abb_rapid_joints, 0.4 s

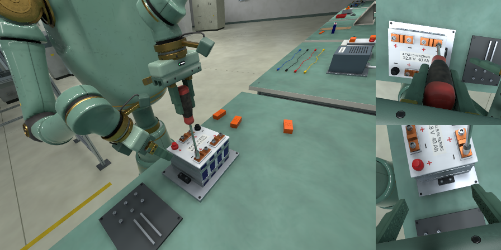R joints 5 20 -8 114 97 -128 -18, 346 -170 200, 1 50 -86, 100 -1 0, 94. L joints 107 -9 -121 84 -92 70 -119, 400 -81 304, 7 0 -100, -10 -100 -1, 30. Torso joints 519. Base. Camera 680 -335 504, -61 55 -57, 73 66 -15
T_ROB_R: MoveAbsJ [5.4,19.7,-8.3,114.2,97.1,-127.8,-17.6], vmax, fine, tool0;
T_ROB_R: g_MoveTo 94.2;
T_ROB_L: MoveAbsJ [106.9,-9.0,-121.1,84.0,-92.4,69.8,-119.5], vmax, fine, tool0;
T_ROB_L: g_MoveTo 29.5;
Set_torso [518.8];
Set_base [0.0,0.0,0.0];

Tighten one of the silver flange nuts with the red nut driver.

T_ROB_R: MoveAbsJ [5.5,19.7,-8.3,114.1,97.1,-127.9,-17.7], vmax, fine, tool0;
T_ROB_L: MoveAbsJ [107.2,-9.1,-121.5,84.5,-92.9,69.0,-139.1], vmax, fine, tool0;
T_ROB_L: g_MoveTo 19.9;
